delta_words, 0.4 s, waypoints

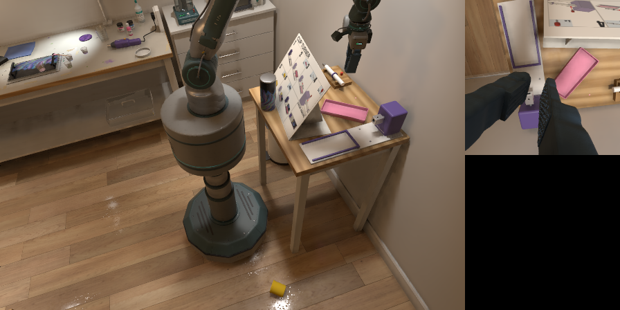R 358 666 965, -1 100 0, 13 0 99, 16. Base. Camera 1843, -7 75 66, 100 10 0

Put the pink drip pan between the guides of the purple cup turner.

R right 69 down 67 away 122 cw 13 B500500500
